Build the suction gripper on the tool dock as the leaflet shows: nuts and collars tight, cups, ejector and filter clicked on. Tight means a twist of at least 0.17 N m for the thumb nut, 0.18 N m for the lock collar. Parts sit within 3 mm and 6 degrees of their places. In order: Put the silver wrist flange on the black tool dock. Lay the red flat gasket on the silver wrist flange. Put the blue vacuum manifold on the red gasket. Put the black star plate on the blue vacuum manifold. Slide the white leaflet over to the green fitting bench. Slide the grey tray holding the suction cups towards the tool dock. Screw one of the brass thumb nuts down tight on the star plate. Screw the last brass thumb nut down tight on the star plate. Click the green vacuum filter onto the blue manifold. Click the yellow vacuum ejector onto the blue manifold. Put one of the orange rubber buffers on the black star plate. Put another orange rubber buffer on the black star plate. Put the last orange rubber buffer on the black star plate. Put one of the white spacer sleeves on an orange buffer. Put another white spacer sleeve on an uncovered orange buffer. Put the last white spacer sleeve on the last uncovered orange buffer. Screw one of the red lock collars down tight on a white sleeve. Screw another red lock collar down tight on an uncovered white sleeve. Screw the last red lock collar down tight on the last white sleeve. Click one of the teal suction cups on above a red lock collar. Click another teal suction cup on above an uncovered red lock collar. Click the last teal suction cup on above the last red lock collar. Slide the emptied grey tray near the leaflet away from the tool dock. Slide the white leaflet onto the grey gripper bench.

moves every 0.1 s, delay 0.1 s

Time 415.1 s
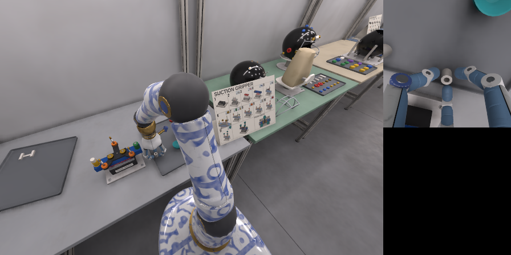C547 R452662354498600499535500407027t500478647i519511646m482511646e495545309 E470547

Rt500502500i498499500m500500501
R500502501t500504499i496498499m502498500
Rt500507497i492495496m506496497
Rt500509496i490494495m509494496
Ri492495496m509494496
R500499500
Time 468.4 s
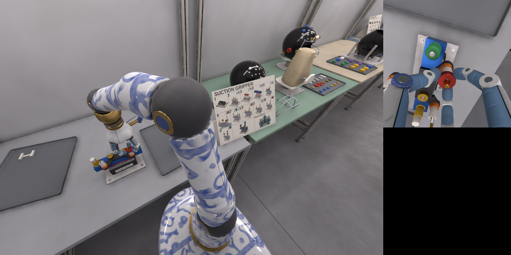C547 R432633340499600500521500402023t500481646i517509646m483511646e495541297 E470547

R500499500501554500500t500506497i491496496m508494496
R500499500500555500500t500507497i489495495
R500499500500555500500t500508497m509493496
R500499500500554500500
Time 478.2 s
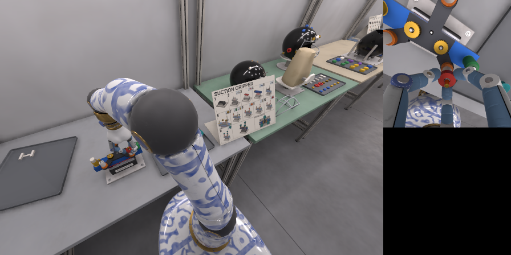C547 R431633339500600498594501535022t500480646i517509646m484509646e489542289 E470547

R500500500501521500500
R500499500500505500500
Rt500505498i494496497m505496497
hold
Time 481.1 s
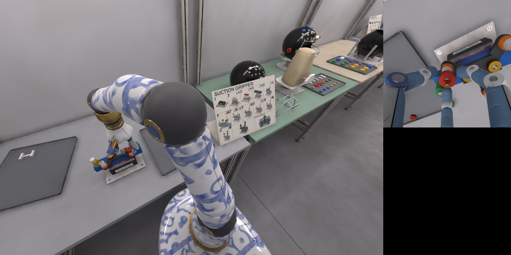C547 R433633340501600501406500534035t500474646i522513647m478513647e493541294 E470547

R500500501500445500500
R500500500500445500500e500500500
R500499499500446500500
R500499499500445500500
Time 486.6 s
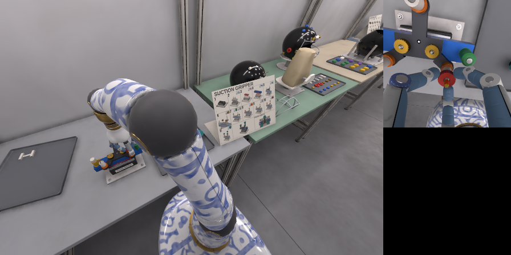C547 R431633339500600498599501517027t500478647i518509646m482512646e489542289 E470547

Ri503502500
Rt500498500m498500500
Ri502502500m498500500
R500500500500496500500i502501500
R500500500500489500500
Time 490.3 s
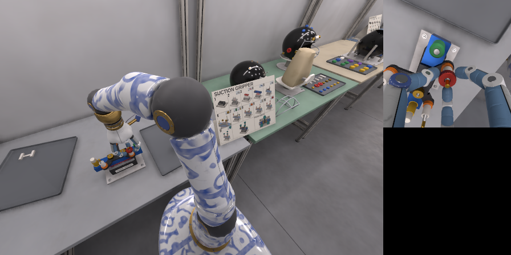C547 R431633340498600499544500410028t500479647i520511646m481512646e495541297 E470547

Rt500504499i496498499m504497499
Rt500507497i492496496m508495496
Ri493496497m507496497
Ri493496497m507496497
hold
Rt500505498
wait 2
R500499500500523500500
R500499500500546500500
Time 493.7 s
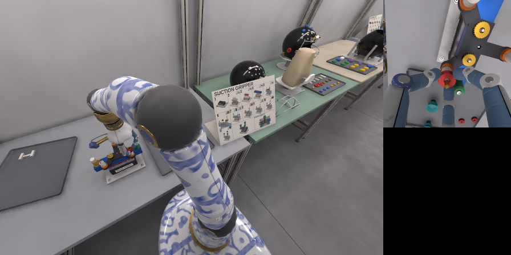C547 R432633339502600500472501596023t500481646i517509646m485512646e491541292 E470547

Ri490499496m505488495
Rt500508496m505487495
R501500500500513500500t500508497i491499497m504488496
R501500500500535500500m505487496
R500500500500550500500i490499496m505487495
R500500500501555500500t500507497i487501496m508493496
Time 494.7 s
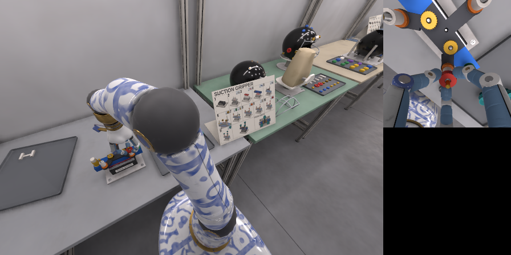C547 R432633339501600499570500571023t500481646i518509646m483510646e490541290 E470547

R500500500500542500500i493499497m504492497
R500500500500521500500t500505497i494497497m503494497
Rt500504498i496497498m502496499
Rt500505498i495497498m503495498
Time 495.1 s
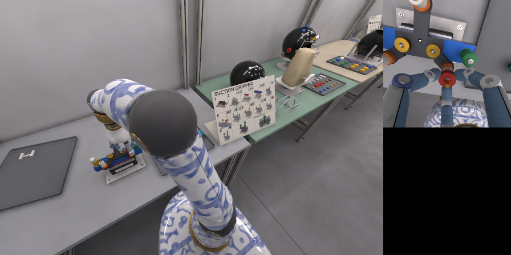C547 R431633339500600498598501519023t500480647i516511646m483509646e489542289 E470547

Rt500508496i492495496m506493496
Rt500515493i485491491m515489491
Rt500522488i476485484m524484484
Rt500524487i473484481m526483482
hold
Ri474484482
Ri475483482
hold
R500499500500505500500
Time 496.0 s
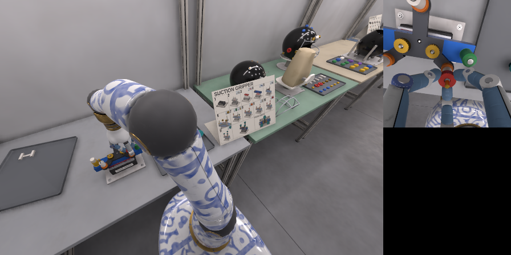C547 R431633339500600498598500519021t500481646i515510645m484509645e489542289 E470547

R500499500500513500500
R500499500500514500500
R500499500500508500500
Rm523480482
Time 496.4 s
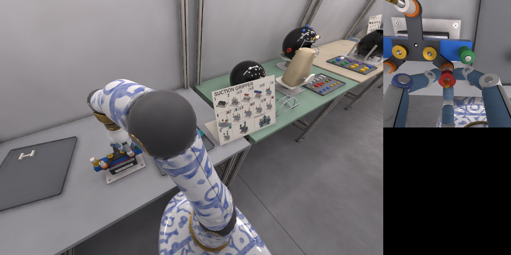C547 R431633339500600498600501504020t500482646i517508645m486511645e489542289 E470547

hold
hold
R500499500500509500500
R500499500500516500500i473487482m522479482
R500499500500512500500
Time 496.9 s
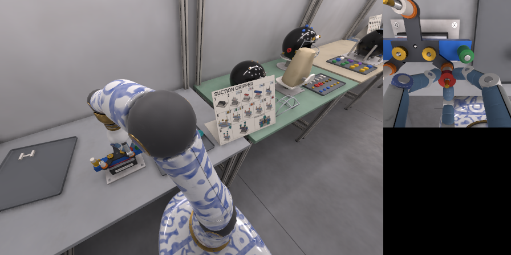C547 R431633339499600498600501498020t500482646i517507645m486511645e489542289 E470547

Ri471489482m521477482
hold
Ri471490482m520476482
R500499501500502500500
R500499500500509500500
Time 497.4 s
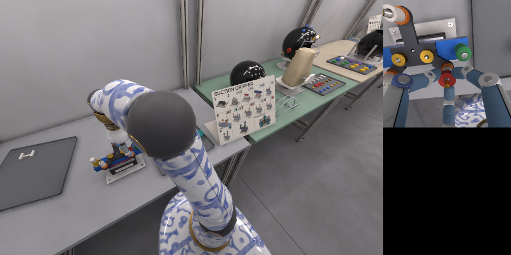C547 R431633339499600498599501488021t500482646i517506645m486512645e489542288 E470547

R500499500500516500500i471491482m520475482
R500499500500512500500
Ri469493481m522479482
Rm525483482
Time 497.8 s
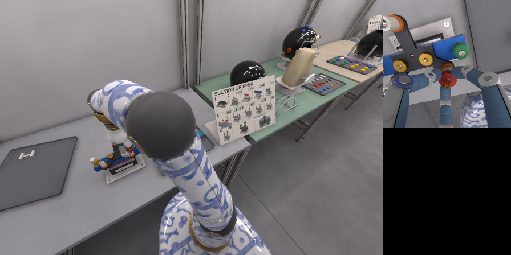C547 R431633340499600498596501473020t500483646i518506645m482505645e489542288 E470547

hold
Rt500517491i476493487m520488488
Rt500506498i491498497m507496497
Rt500499500i501500500m499500500
Rt500499500m499500500
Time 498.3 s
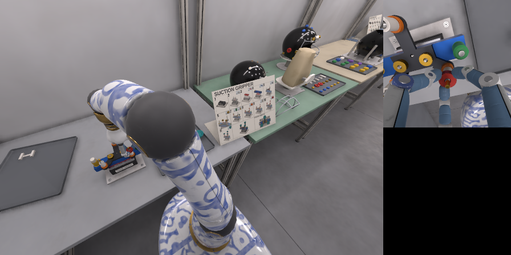C547 R431633340499600498596501473021t500482646i518507646m482505645e489542288 E470547

Rt500499499i501501499m498500499
Rt500499499m498500499
Rt500497500i502503500m497501500
Rt500497500i502503500
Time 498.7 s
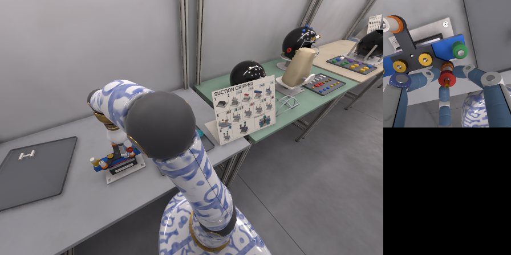C547 R431633340499600498596501473026t500479646i520507645m479506645e489542288 E470547

Ri502501500
Rt500498500i501502501m499503501
Rt500498500i501502501m500504501
Ri500503501m500505501
Rt500499501
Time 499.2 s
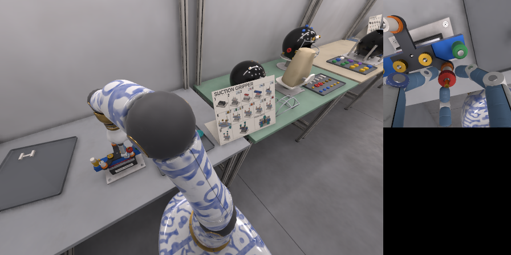C547 R431633340499600498596501472033t500476646i522510646m478509646e489542288 E470547

Ri500502500
Rm499501500
R500500500500497500500
R500500500500478500500m500501500
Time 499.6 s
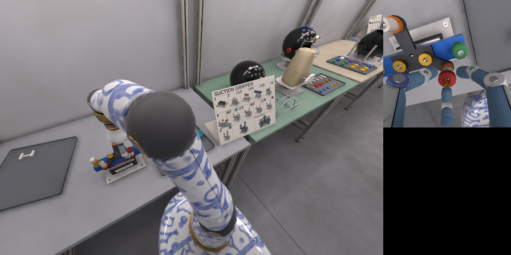C547 R431633340499600498597501474035t500475647i522513646m477512646e489542288 E470547

R500500500500458500500
R500500501500450500500
R500500501500453500500
R500499500500470500500
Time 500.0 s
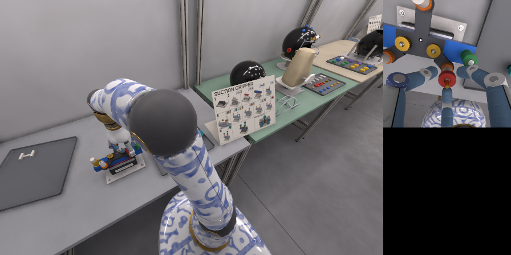C547 R431633339500600498592500539035t500475647i522513646m478513646e489542290 E470547

R500499500
hold
hold
Rt500506499i496498500m504498500
hold
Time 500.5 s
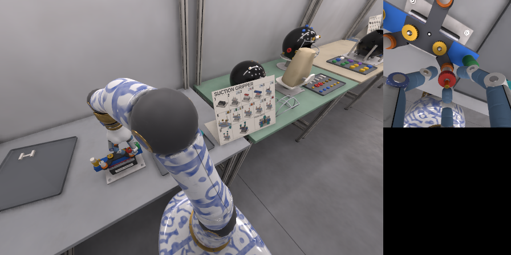C547 R431633339500600498588500548035t500475647i522513646m478513646e490542290 E470547

Rt500505500m504498500
Rt500504500i496498500m504498500
Rt500499500i496498500m504497500
Ri496498500m499500500
Rt500506498i495497497m506496497
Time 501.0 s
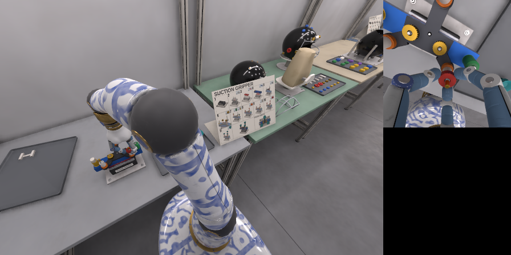C547 R431633339500600498588500548025t500480647i517510647m482511647e490542290 E470547

Rt500516493i484490490m518490490
Rt500519492i479488487m523487487
hold
Rt500516492
R501500500500504500500
R501500500500511500500m521489488
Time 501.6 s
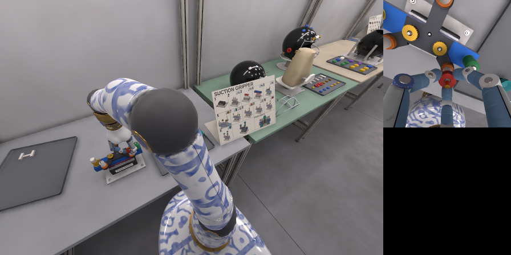C547 R431633339500600498588501548021t500482646i516509646m483509646e490542290 E470547

R500500500500512500500
R500500500500507500500
Rt500517491i476491486m520486486
Rt500519490i473490484m523484484
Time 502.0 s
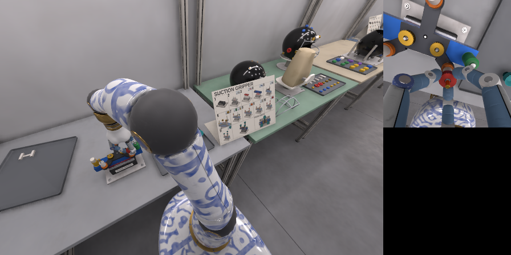C547 R431633339500600498593501536021t500482646i517508646m485511646e489542290 E470547

Rt500521488i471489481m525482482
R501499501500504500500t500522487i469488480m526481481
R501499501500512500500
R501499501500513500500i469489480
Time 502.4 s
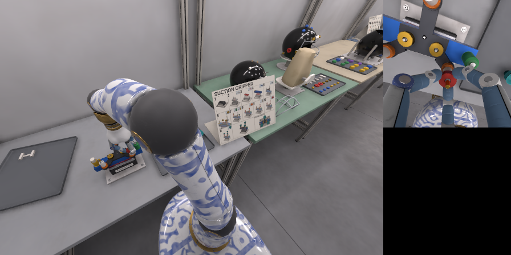C547 R431633339500600498595501531020t500483646i517507646m485511646e490542290 E470547

hold
Ri468491481m524480481
hold
Ri468492481m524479481
R500499501500505500500
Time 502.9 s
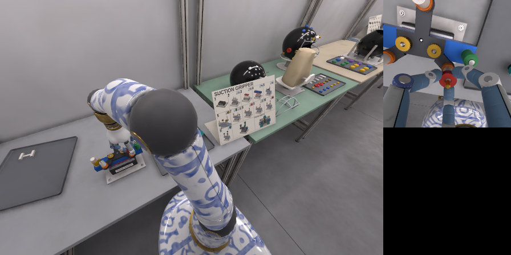C547 R431633339500600498597501523020t500483646i518507646m486512646e489542290 E470547

R501499501500513500500t501522487i467493480m523478481
R501499501500514500500
hold
Rt501522487i466495480
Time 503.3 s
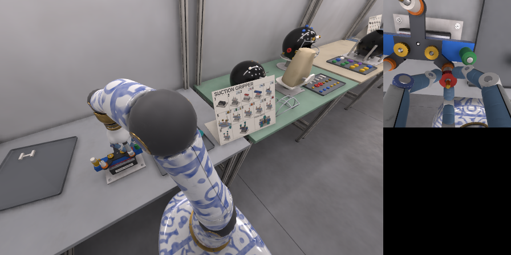C547 R431633339500600498600501510020t500483645i518507646m486512646e489542289 E470547

hold
hold
Rt500512494i482495491m513489492
Rt500499500i500499500m501500500
Ri501500500m499500500
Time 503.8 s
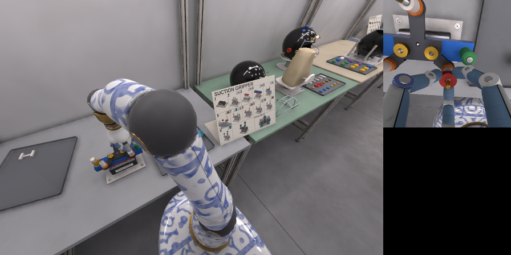C547 R431633339500600498600501510021t500483646i518507646m485512646e489542289 E470547

Rt500499500i501501500m499500500
Rt500499500i501502500m498500500
Rt500499500i502502500m498501500
Rt500497499i503502500m497502499
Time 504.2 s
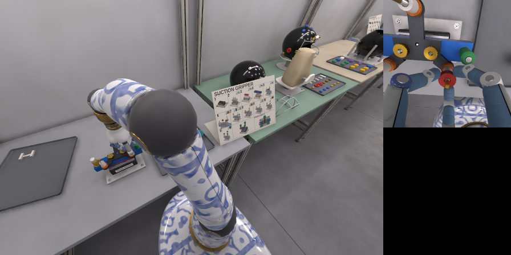C547 R431633340500600498600501509026t500480646i520507646m483513646e489542289 E470547

hold
Ri501501500m498501500
Rt500498500i500502500m498499500
Rt500498501i500503500m498499501
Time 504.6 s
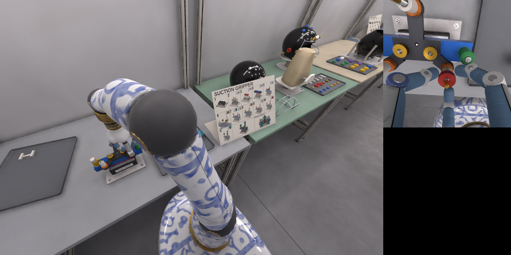C547 R431633340500600498600501509034t500475646i522511646m479514646e489542289 E470547

Rm498499501
Rm498499501
Ri500501500
Rt500499500
R500494500i500501500
R500483500500498500500
R504477506500491500500
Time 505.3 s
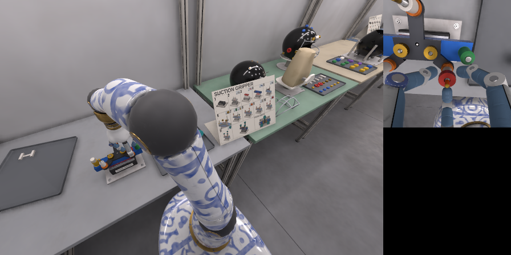C547 R431632340500600498600501509035t500474646i522512646m478513647e490541289 E470547

R510477516500481500500
R514484524500474500500
R517493527500471500500
R518500528500471500500
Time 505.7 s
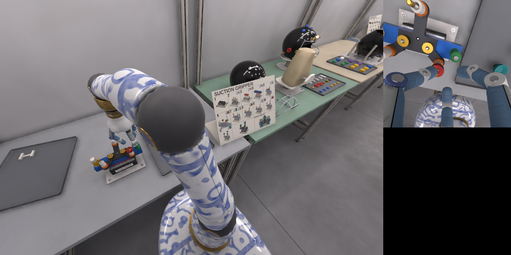C547 R435623345500600498594501534036t500474646i523513646m478513647e492541290 E470547

R518504529501471500500
R519506529501471500500e496504510
R520506529501471500500
R520507529500471500500m499500500
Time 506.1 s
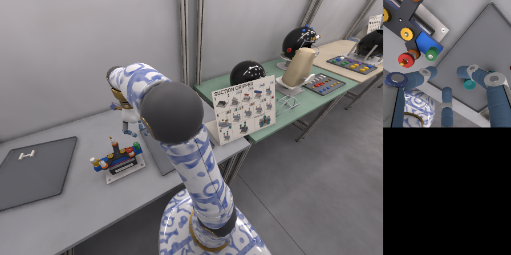C547 R444624359500600498567501574036t500474646i523513646m478513647e491542297 E470547

R521507529500471500500
R520508528501471500500
R520509529501471500500
R520509528500472499500
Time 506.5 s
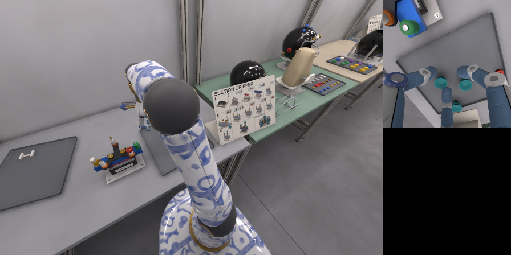C547 R453627370501600499534501594036t500474646i523513646m477513647e491544302 E470547

R520509529500471500500
R519509528501471500500
R519509528501471500500
R519510528501471500500
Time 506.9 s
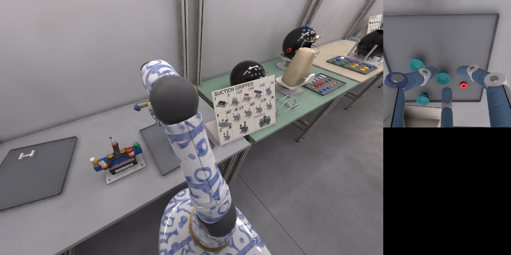C547 R461631383501600499491501600036t500474646i523513646m477513647e491548311 E470547

R519512528501471500500
R518513528500471500500
R518515528500471500500
R518520529501471500500
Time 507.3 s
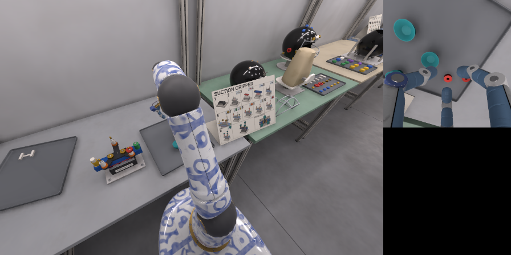C547 R470636396501600500449501586036t500474646i523513646m477513647e492553321 E470547

R517523527501473500500
R515529524501477500500
R512537518501483500500
R508535511501489501500
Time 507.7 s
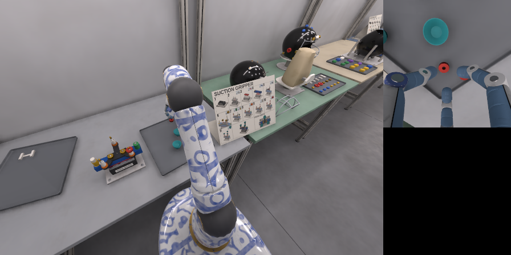C547 R477647408501600500419501559036t500474646i523513646m477513647e495560332 E470547

R504525507501494500500
R501514503500497500500
R500506501
hold
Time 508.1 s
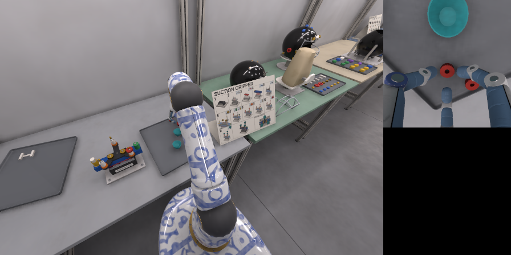C547 R480659411501600500413501549036t500474646i523513646m477513647e496566338 E470547

hold
hold
R500503500
R500507500
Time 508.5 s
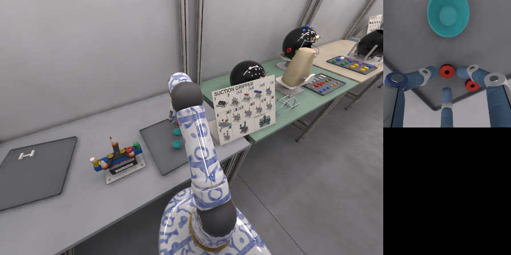C547 R480659411501600501413500549036t500474646i523513646m477513647e496566338 E470547

R500511500
R500513500
R501511500
R501507500
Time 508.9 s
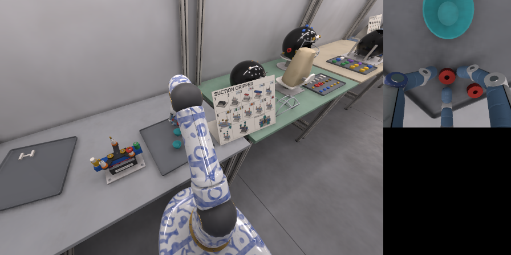C547 R480664411501600500413501549036t500474646i523513646m477513647e495567339 E470547

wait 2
Rt500502500i498499500m502499500
Rt500504500i496498500m504498500
R500501499
Rt500504500i496498500m504498500
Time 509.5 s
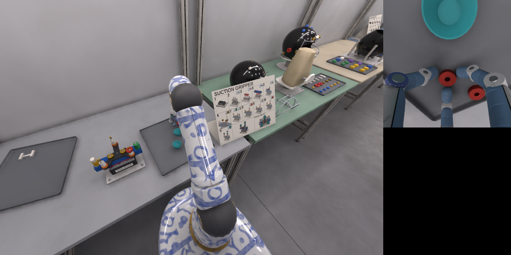C547 R480665412501600501413500549032t500476646i520512646m479512646e495568340 E470547

Rt500503500m504498500
Rt500503499i497498499m504498499
Rt500505498i493496497m507496497
Rt500508497i489494495m510494495
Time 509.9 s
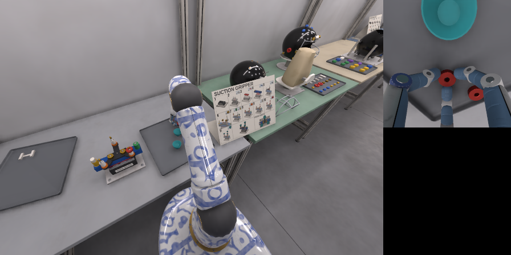C547 R480665412501600501413500549025t500480646i518510646m482510646e495568340 E470547

Rt500507497
Ri491495496m509495496
Rm509496496
R500499500
R500498500
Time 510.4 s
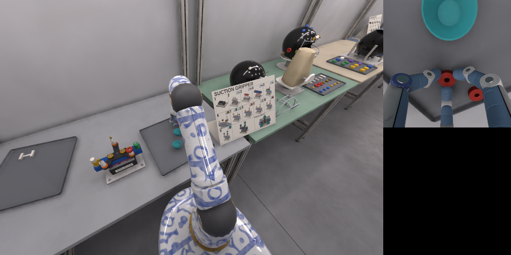C547 R480665411501600501413500549023t500481645i517510646m483509645e495568340 E470547

R500497500
R500496500
R500494500
R500486500
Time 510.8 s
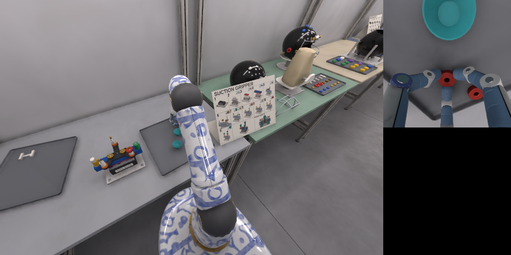C547 R480664411501600501413500549023t500481645i517510646m483509645e495567339 E470547

R499478499500499500500
R496470497500495500500
R493465495500490500500
R490467491500487500500
